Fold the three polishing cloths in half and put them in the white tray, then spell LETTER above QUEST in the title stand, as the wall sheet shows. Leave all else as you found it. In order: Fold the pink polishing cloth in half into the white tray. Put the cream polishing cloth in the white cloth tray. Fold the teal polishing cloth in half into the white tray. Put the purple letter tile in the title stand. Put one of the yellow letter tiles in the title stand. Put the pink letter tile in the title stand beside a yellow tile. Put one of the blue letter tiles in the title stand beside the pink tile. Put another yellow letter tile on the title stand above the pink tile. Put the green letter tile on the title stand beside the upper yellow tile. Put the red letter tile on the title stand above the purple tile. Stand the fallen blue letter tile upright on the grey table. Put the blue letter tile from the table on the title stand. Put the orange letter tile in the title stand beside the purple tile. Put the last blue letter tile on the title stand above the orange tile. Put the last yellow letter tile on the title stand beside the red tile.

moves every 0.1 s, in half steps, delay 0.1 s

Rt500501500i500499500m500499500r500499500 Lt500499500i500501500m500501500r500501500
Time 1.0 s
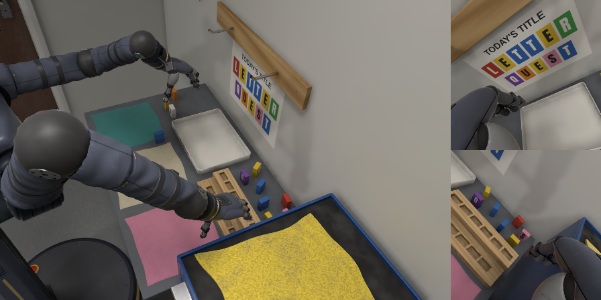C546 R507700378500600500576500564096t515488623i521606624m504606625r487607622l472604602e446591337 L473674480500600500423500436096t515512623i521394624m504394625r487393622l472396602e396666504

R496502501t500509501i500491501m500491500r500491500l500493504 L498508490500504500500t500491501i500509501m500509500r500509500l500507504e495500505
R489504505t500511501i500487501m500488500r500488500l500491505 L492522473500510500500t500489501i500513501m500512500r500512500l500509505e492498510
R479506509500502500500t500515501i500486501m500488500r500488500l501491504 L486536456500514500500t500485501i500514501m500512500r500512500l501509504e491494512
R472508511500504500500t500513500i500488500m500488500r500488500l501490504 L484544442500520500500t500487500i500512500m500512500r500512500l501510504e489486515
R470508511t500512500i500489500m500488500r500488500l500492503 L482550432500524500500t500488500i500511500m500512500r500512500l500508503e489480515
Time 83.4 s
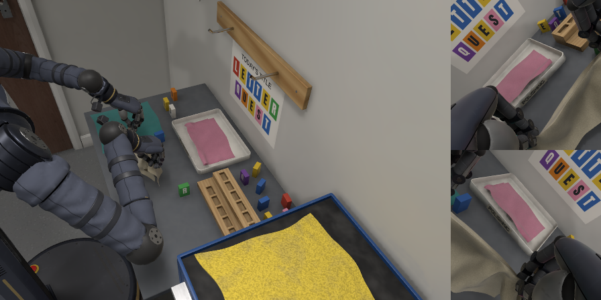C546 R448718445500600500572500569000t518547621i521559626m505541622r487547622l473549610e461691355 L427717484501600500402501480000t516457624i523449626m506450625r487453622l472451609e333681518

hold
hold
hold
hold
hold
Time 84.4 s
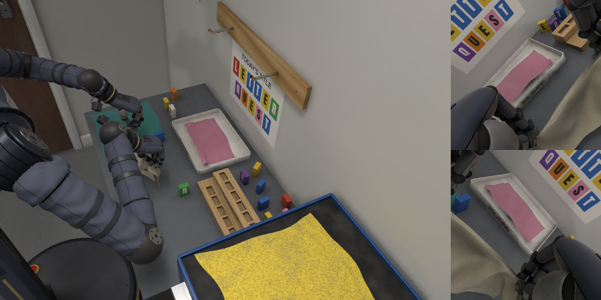C546 R448718445500600500573500569000t518547621i521559626m505541622r487547622l473549610e461691355 L427717484501600500402501480000t516457624i523449626m506450625r487453622l472451609e333681518

hold
hold
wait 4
R500488510500500498500 L500490510
R501478522 L500480525502502500500
R504468534501502498500 L501470539501502498500
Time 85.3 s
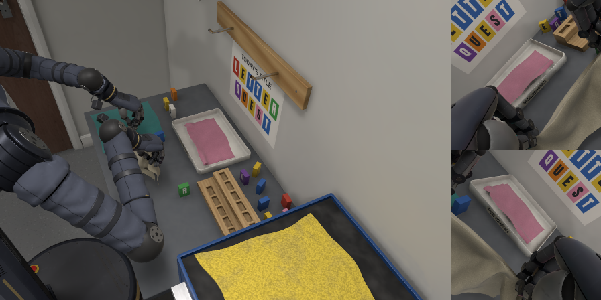C546 R448716446500600500572500569000t518547621i521559626m505541622r487547622l473549610e461691357 L428715486501600500402501480000t516457624i523449626m506450625r487453622l472451609e333680518

R506460542503502495500e510492553 L503462549503502495500
R509454545 L504458552503502495500
R510456545503500495500 L509458549503502495500
R518464543503500493500 L519466545503500495500
R526472539503500493500 L528476543504500493500
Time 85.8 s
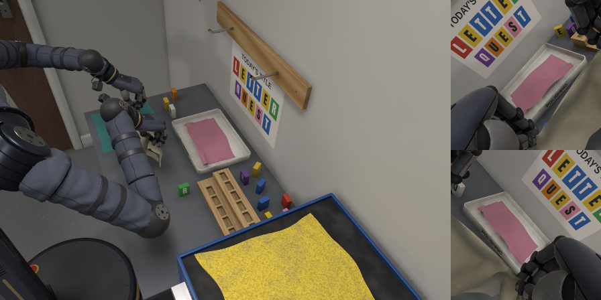C546 R451705458504600502573495568000t518547621i521559626m505541622r487547622l473549610e463689371 L430705498505600502402505482000t516456624i523449626m506450626r487453622l472451609e330673523

R539484536504498491500 L538488538504500493500
R549494534504496491500 L547496534504500493500
R557498532504496491500 L554500537506500490500
R559500533506496490500 L558498538506500488500e533500499
R559500531506496488500 L558498536506500490500e533498500
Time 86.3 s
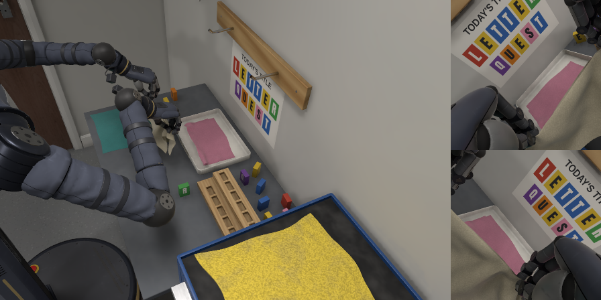C546 R463702469512599506570488570000t518547621i521559626m505541622r487547622l473549610e466685377 L442703509513599506403513482000t515455624i523449626m507448627r487453622l472451609e335672524

R556500530506496488500 L556498536506500490500
R556500530506496488500e515482503 L555498534506500488500
R556500530504496489500 L555500534506500488500
R558502528501496487500 L556502530506500490500
R562502527499496486500 L557504526508500490500
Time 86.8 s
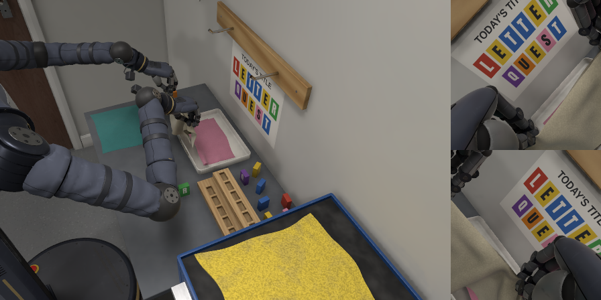C546 R478702478521597510566478572000t518547621i521559626m505541622r487547622l473549610e469681378 L458702518522597510404523483000t515455624i523449626m507448627r487453622l472451609e345672523

R563504524496496484500 L559508523507498488500
R563506522494498483500 L560510521506498488500
R560510521492498481500 L562510520506500488500
R559512523490496482500 L562512518507500488500
R559512523490496482500e506480525 L562516518507500488500
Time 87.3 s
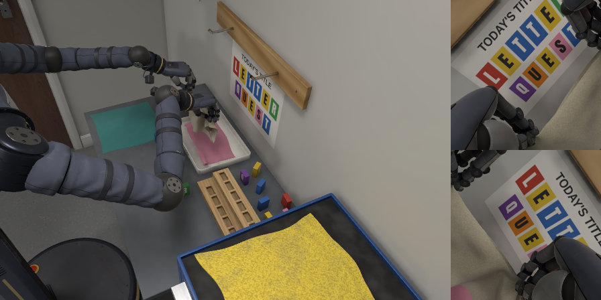C546 R495703485535593505560474576000t518547621i521559626m505541622r487547622l473549610e471677383 L475704525531594515407533484000t514455624i523449626m507447627r487453622l472451609e356674519

R560512521489498480500e506480525 L564520518507500488500
R560514521489498480500 L562520518506500488500
R559520523488498482500 L558522519506500490500
R555524524486500483500 L552524521506500490500
R549528524486500483500 L547524524506500488500
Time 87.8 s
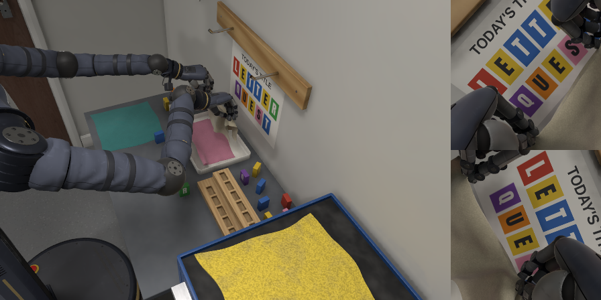C546 R512708491550586495554473580000t518548621i521560626m505541622r487547622l473549610e471673392 L492709530540590520410543487000t514455624i523449626m507447627r487453622l472451609e370674512

R538524520489500486500 L536520520506498490500
R526520513491500490500 L524516515505498495500
R514510505 L512508507
R506502499499500496500
hold
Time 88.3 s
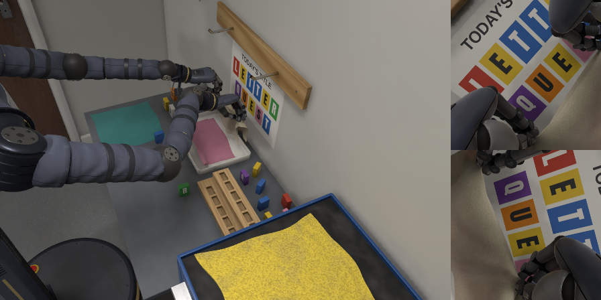C546 R520712495558581488552475582000t519548621i521560626m505541622r487547622l473549610e468671401 L500713534544587523413548488000t514455624i523449626m507447627r487453622l472451609e379672507

R501502498
hold
hold
hold
hold
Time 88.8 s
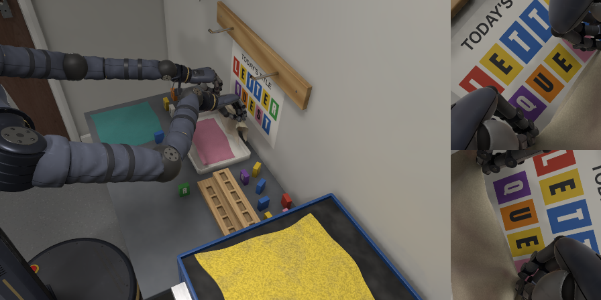C546 R520712495558580488551475582000t519548621i521560626m505541622r487547622l473549610e468671401 L500713534544587523413548488000t514455624i523449626m507447627r487453622l472451609e379672506

hold
hold
hold
hold
hold
R497508495 L496510499500500498500
